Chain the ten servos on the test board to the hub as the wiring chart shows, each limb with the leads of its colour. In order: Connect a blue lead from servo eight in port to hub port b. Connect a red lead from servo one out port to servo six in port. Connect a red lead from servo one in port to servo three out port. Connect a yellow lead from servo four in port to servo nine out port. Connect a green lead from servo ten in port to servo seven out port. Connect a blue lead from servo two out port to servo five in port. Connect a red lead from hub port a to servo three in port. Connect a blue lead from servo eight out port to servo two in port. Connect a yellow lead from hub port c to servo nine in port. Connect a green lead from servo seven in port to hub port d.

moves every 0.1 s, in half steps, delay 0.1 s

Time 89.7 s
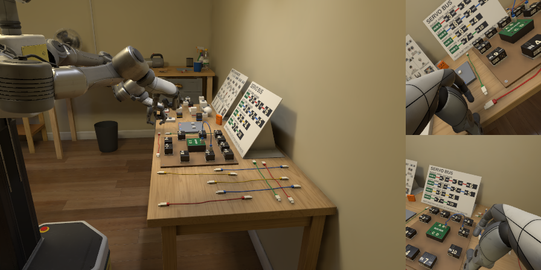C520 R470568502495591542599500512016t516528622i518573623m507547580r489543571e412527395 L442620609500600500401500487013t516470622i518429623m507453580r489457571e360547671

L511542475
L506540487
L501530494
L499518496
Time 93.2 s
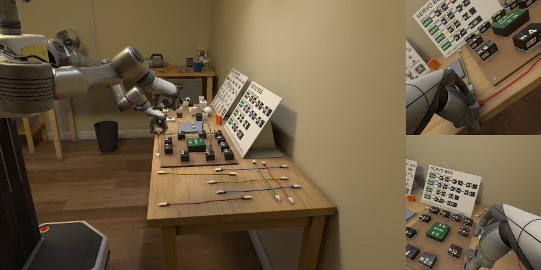C520 R470568502495591542599500512016t516528622i518573623m507547580r489543571e412527395 L444630605500600500401500487000t518461622i519437623m507452568r489454560e363556668

L498478498t502480491
L499462496t502480491
L499446490t502479491
L500432484t502479491
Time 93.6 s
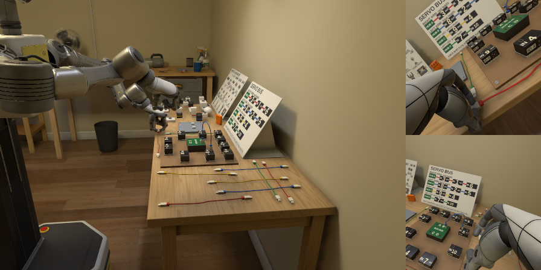C520 R470568502495591542599500512016t516528622i518573623m507547580r489543571e412527395 L444625605500600500401500487000t518461622i519437623m507452568r489454560e363554668

L501420476t502479490
L504412468t502480490e535458496
L505410462t502480490e541460491
L505410458t502480491e546458488
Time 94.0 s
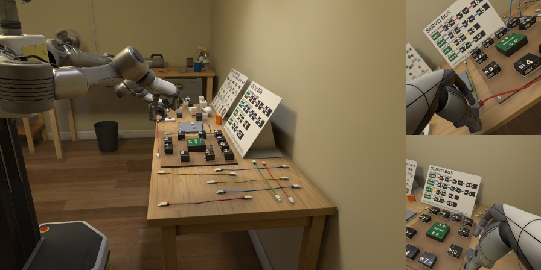C520 R470568502495591542599500512016t516528622i518573623m507547580r489543571e412527395 L445606598501600500401501487000t518461622i519437623m507452568r489454560e369545668

L504410454t502480491
R496498501 L504410452t502480491
R495500505 L506414442t502480491
R497500510 L507422430t502480491
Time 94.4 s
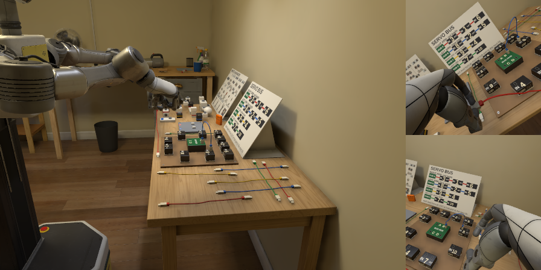C520 R470568502495591542599500512016t516528622i518573623m507547580r489543571e412527395 L446590590501600500401501487000t518461622i519437623m507452568r489454560e376540666

R496502514 L509432414t502480491
R496502518 L513440401t502480491e598482428
R493502519 L514452395t502480491e600482416
R493502523 L511460397t502480491
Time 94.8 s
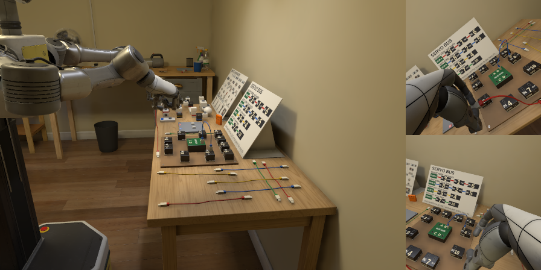C520 R470569506495591542599500512016t516528622i518573623m507547580r489543571e414529397 L449576570500600500401500487000t518461622i519437623m507452568r489454560e397534651

R491502525 L508466406t502480491
R491502525 L506466424t502480491
R491502525 L505460448t502479491
R493502525 L504452472t502479491
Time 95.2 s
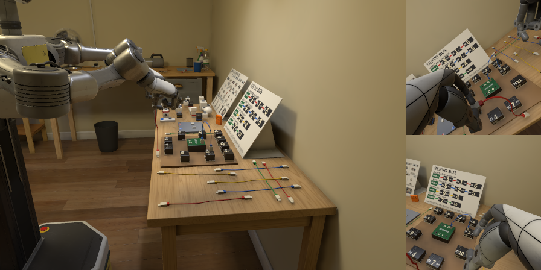C520 R469569510495591542599500512016t516528622i518573623m507547580r489543571e417531400 L451570554500600500401500487000t518461622i519437623m507452568r489454560e408533640

R492502527 L508442489t502480490
R492502527e513508512 L512430498t502480490e507446493
R492502527e516508520 L516422502t502480490e498416498
R493502525 L516420502t502480491e496416499
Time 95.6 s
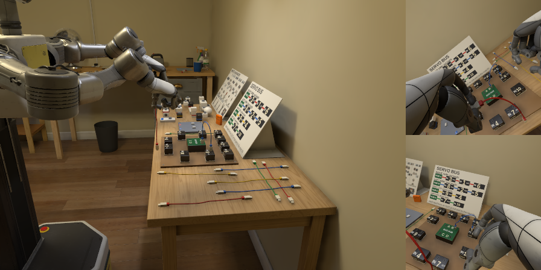C520 R467570516495591542599500513016t516528622i518573623m507547580r489543571e421533405 L454556552500600500401500487000t518461622i519437623m507452568r489454560e411520635

R493504525 L514420500t502480491
R493502525 L516418502t502480491
R493502525 L516418502t502480491
R493502525 L516418500t502480491
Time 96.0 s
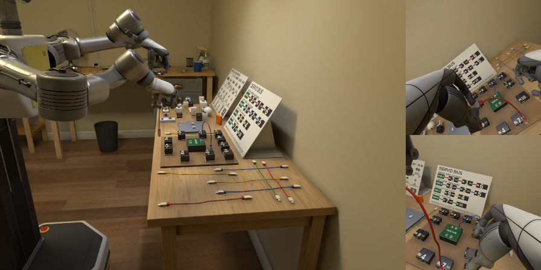C520 R466571520495591542599500512016t516528622i518573623m507547580r489543571e423534408 L457542552500600500401500487000t518461622i519437623m507452568r489454560e411511634

R493502523 L516420500t501480490e496444485
R493502521 L516422500500500500500t501480490e487428488
R494502517 L516432502t501480491e489440489
R494500515 L516442502t501480491
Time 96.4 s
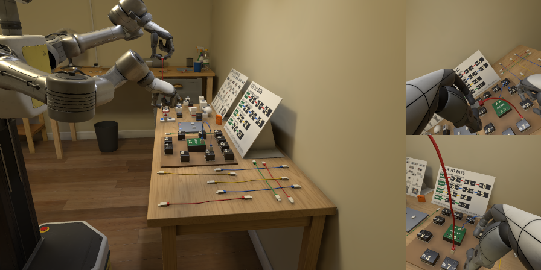C520 R466572525495591542599500512016t516528622i518573623m507547580r489543571e426536412 L461526552500600500401500487000t518461622i519437623m507452568r489454560e410499632

R496500512 L514460502t501480491
R497500508 L510480501t501480491
L506490501t501480491
Lt501480490
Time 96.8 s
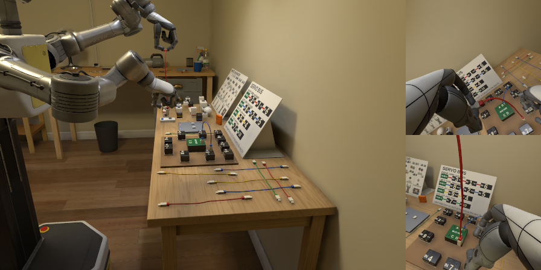C520 R465572527495591542599500512016t516528622i518573623m507547580r489543571e427537414 L464520552499600500401499487000t518461622i519437623m507452568r489454560e409493630

Lt501480490
Lt501480491
R498498502500500502500 Lt501480491
Lt501480491
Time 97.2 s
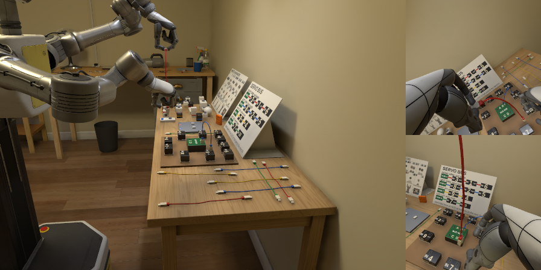C520 R465572527495591542599500513016t516528622i518573623m507547580r489543571e427537414 L464519552500600500401500487000t518461622i519437623m507452568r489454560e409493630

Lt501480491
Lt501480491
Lt501480490
Lt501480490
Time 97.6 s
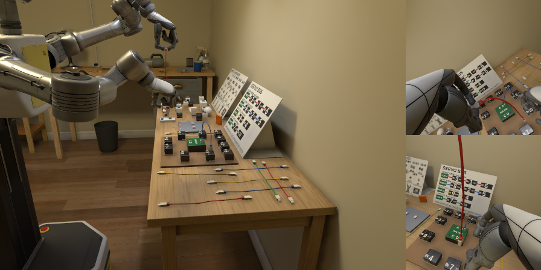C520 R465572527494591542599501513016t516528622i518573623m507547580r489543571e427537414 L464519552500600500401500487000t518461622i519437623m507452568r489454560e409493630

L496498501t501480491
Lt501480491
Lt501480491
L496500501t501480491
Lt501480491
Lt501480490
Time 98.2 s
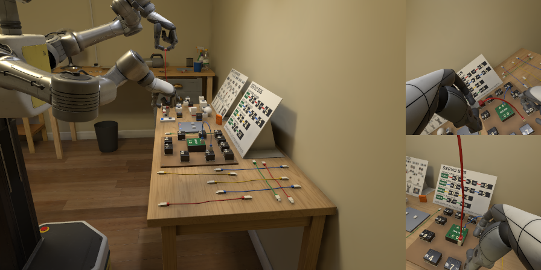C520 R465572527494591542599501513016t516528622i518573623m507547580r489543571e427537414 L464519552500600500401500487000t518461622i519437623m507452568r489454560e409493630

Lt501480490 B507500500
Lt501480491 B518500500
Lt501480491 B530500500
Lt501480491 B538501499
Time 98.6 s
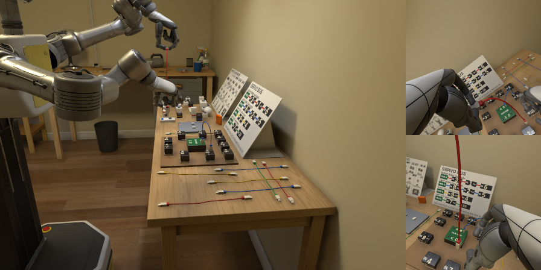C520 R469572527495591542599500512016t516528622i518573623m507547580r489543571e430537415 L467519553500600500401500487000t518461622i519437623m507452568r489454560e412493631

R504502503 Lt501480490 B543501499
Lt501480490 B543501499
Lt501480491 B538500500
Lt501480491 B528500500
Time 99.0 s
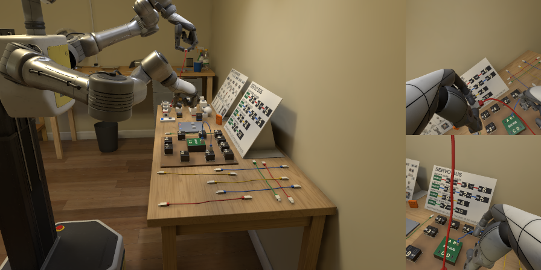C520 R487573530494591542599501512016t516528622i518573623m507547580r489543571e446537417 L486520555500600500401500487000t518461622i519437623m507452568r489454560e428493633

Lt501480491 B515500500
L490494499t501480490
Lt501479490
Lt501480491
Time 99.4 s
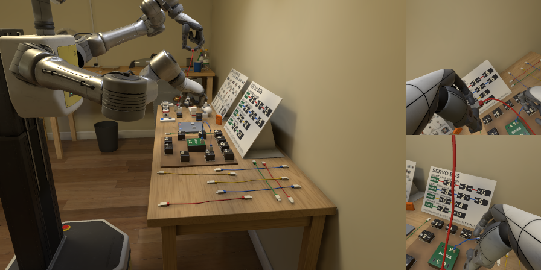C520 R492572530494591542599501512016t516528622i518573623m507547580r489543571e454537418 L491519556500600500401500488000t518461622i519437623m507452568r489454560e436493634

Lt501480491
Lt501480491
Lt501479490
Lt501479490
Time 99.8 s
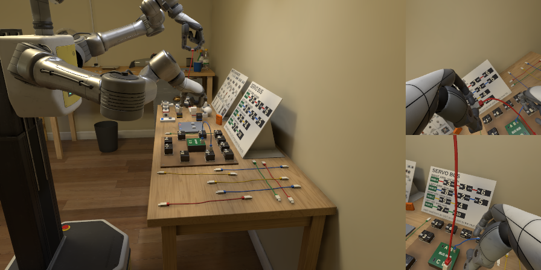C520 R492572530494591542599501512016t516528622i518573623m507547580r489543571e454537418 L491520556500600500401500488000t518461622i519437623m507452568r489454560e436493634

Lt501480490
Lt501480490
Lt501480491
Lt501479491
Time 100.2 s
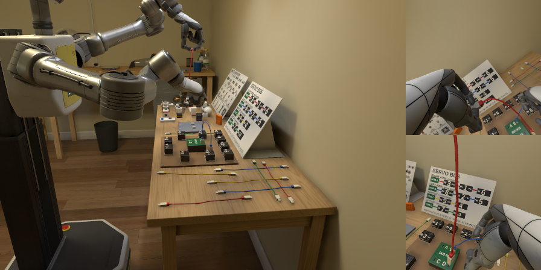C520 R492572530494591542599501512016t516528622i518573623m507547580r489543571e454537418 L491519556500600500401500488000t518461622i519437623m507452568r489454560e436493634

Lt501479491
Lt501480490
Lt501480490
Lt501480490
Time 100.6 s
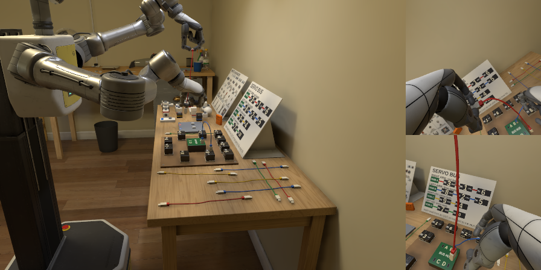C520 R492572530494591542599501512016t516528622i518573623m507547580r489543571e454537418 L491519556500600500401500488000t518461622i519437623m507452568r489454560e436493634

Lt501479491
Lt501479491
Lt501480490
Lt501480490
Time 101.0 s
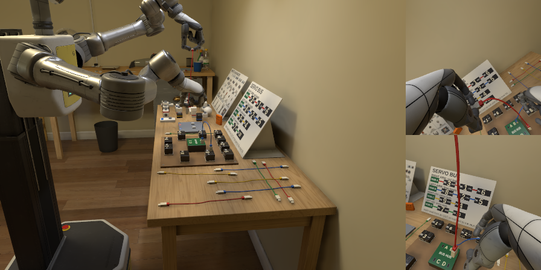C520 R492572530494591542599501512016t516528622i518573623m507547580r489543571e454537418 L491519556500600500401500488000t518461622i519437623m507452568r489454560e436493634

Lt501480490
Lt501479491
Lt501479491
Lt501480490
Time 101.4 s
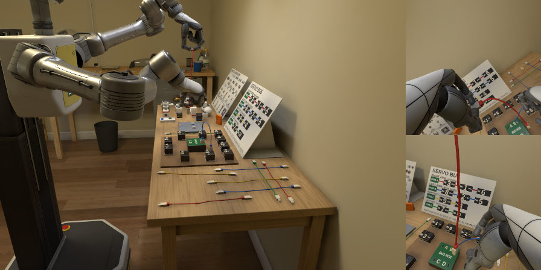C520 R492572530494591542599501512016t516528622i518573623m507547580r489543571e454537418 L491519556500600500401500488000t518461622i519437623m507452568r489454560e436493634

Lt501480490
Lt501479490
Lt501479491
Lt501480491
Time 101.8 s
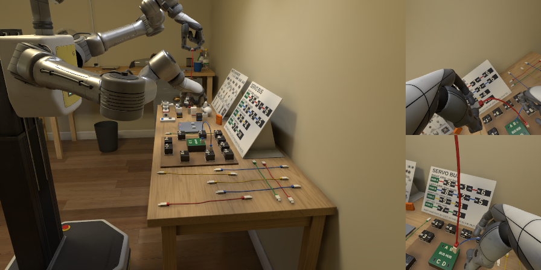C520 R492572530494591542599501512016t516528622i518573623m507547580r489543571e454537418 L491519556500600500401500488000t518461622i519437623m507452568r489454560e436493634

Lt501480490
Lt501479490
Lt501479490
Lt501480490
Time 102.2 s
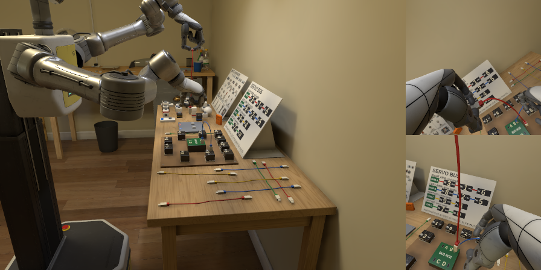C520 R492572530494591542599501512016t516528622i518573623m507547580r489543571e454537418 L491519556500600500401500488000t518461622i519437623m507452568r489454560e436493634

Lt501480490
Lt501479490
Lt500479491
Lt500480491
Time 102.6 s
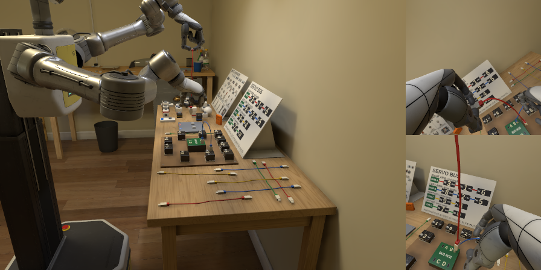C520 R492572530494591542599501512016t516528622i518573623m507547580r489543571e454537418 L491519556500600500401500488000t518461622i519437623m507452568r489454560e436493634

Lt500480490
Lt500479490
Lt500479490
Lt500479490
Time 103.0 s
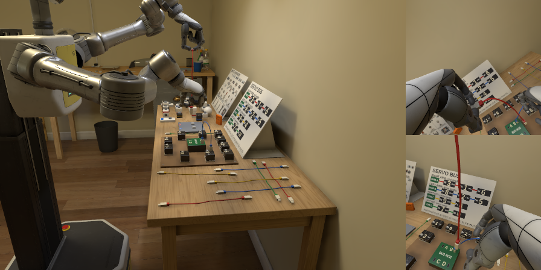C520 R492572530494591542599501512016t516528622i518573623m507547580r489543571e454537418 L491519556500600500401500488000t518461622i519437623m507452568r489454560e436493634

Lt500480490
Lt500480490
Lt500479490
Lt500479491
Lt500479491
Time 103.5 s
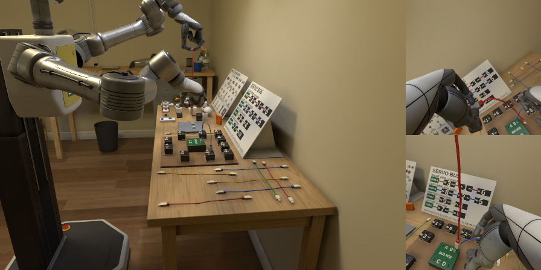C520 R492572530494591542599501512016t516528622i518573623m507547580r489543571e454537418 L491519556500600500401500488000t518461622i519437623m507452568r489454560e436493634

Lt500480490
Lt500480490
Lt500479490
Lt500479491
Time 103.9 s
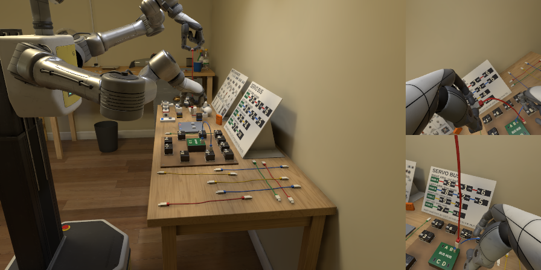C520 R492572530494591542599501512016t516528622i518573623m507547580r489543571e454537418 L491519556500600500401500488000t518461622i519437623m507452568r489454560e436493634

R497502504500502500500 Lt500479490
R497510508500504502500 Lt500480490
R496520514502506502500 Lt500480490
R495526522502508502500 Lt500479490
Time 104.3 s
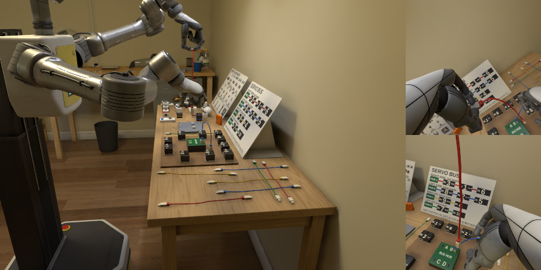C520 R492573531494591542599501511016t516528622i518573623m507547580r489543571e454538419 L491519556500600500401500488000t518461622i519437623m507452568r489454560e436493634

R494526528502508502500 Lt500479491
R496520530 Lt500479490
R497512526500502502500 Lt500480490
R496506518 Lt500480490
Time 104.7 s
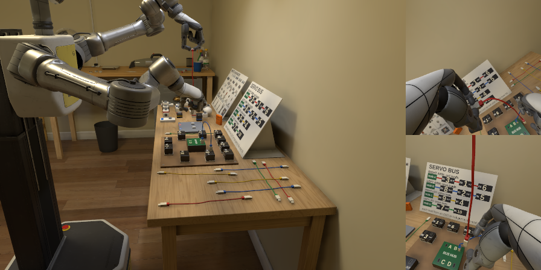C520 R491579537494590543600503506016t516528622i518573623m507547580r489543571e457544426 L491519556500600500401500488000t518461622i519437623m507452568r489454560e436493634

R496502512 Lt500479490
Lt500479491
Lt500479490
Lt500480490
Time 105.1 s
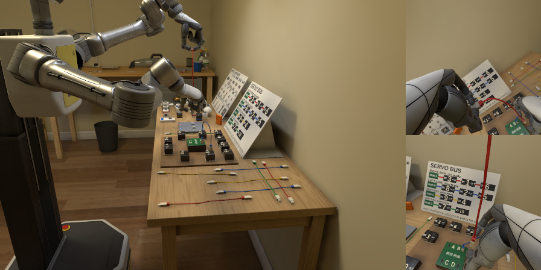C520 R491579539494590543600504506016t516528622i518573623m507547580r489543571e458544427 L491519556500600500401500488000t518461622i519437623m507452568r489454560e436493634

Rt500501500 Lt500480490
Rt501504500i501496500 Lt500479490
Rt501505500i500496500 Lt500479491
Rt501505500i500496500 Lt500479490
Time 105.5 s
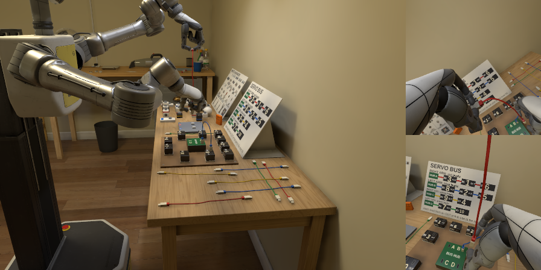C520 R491579539494590543600504506014t516530622i518572623m507547580r489543571e458544427 L491519556500600500401500488000t518461622i519437623m507452568r489454560e436493634

Rt501505500i500496500 Lt500479490
Rt501505500i501496500 Lt500479490
Rt501505500i501495500 Lt500480490
Rt501505500i501495500 Lt500480490
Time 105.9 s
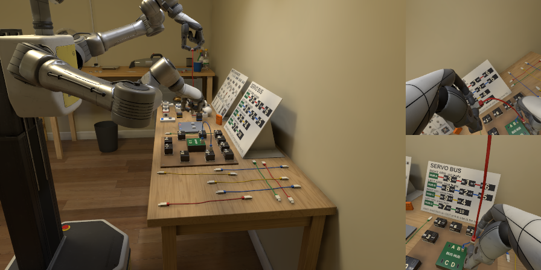C520 R491579539494590543600504506005t517536622i518567623m507547580r489543571e458544427 L491519556500600500401500488000t518461622i519437623m507452568r489454560e436493634

Rt501505500i500495500 Lt500479490
Rt501507497i501494497m500500499r500500499 Lt500479491
Rt502517492i503484490m500500497r500500497 Lt500479490
Rt503526487i505476484m500500496 Lt500479490
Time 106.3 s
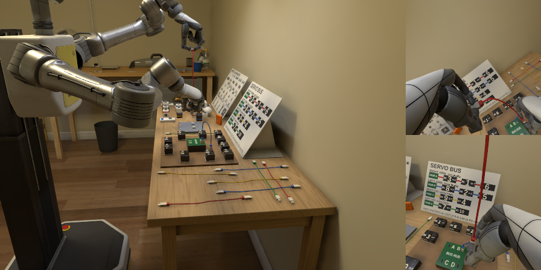C520 R491579539494590543600504506000t518539623i519564624m507547580r489543571e458544427 L491519556500600500401500488000t518461622i519437623m507452568r489454560e436493634

Rt503526487i505476485r500500497 Lt500479490
Rt503527487i505476485m500500497r500500497 Lt500479490
Rt503526487m500500497r500500497 Lt500479490
Rt503526487m500500497r500500497 Lt500479490
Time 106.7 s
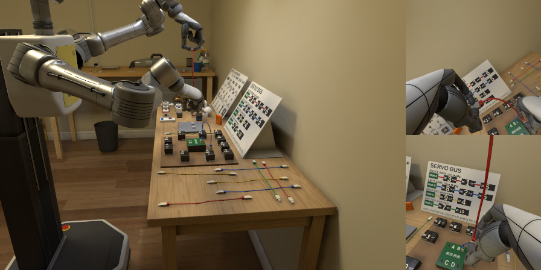C520 R491579539494590543600504506000t518540622i519563623m507547575r489543567e458544427 L491519556500600500401500488000t518461622i519437623m507452568r489454560e436493634

Rt503526487m500500497r500501497 Lt500479490
Rt503526487m500500497r500501497 Lt500479490
R499492496t503526487m500500497 L496502503498500500500t500479490
R500482488498498498500t503526487m500501497r500501498 L495508509496500499500t500479490
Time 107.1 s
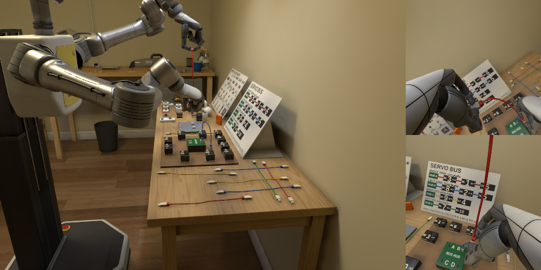C520 R491579539494590543600504506000t518540622i519563623m507547571r489544563e458544427 L491519556500600500401500488000t518461622i519437623m507452568r489454560e436493634

R501466474494496497500t503526487 L493518519490500499500t500479490
R503450462493496495500t503526487m500501499r500501499 L490528529484500498500t500479490
R504432454491494495500t503526487m500501499r499502499e490434466 L487540537478500497500t500479490
R504422452486492496500t503526487e490420468 L487550539474500497500t500479490
